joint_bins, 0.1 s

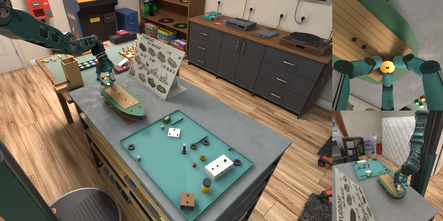R joints -39 47 31 -34 -99 -59, 498 256 935, 0 -1 -100, -15 99 -1, 20, tips 0 -19 152, 16 9 151, -15 9 152. Torso joints 827. Base. Camera 36 -767 1586, 52 58 -63, 74 -67 0

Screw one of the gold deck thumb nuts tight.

126 117 149 121 136 99 37 128 128 128 128 128 128 128 128 128 128 128 128 128
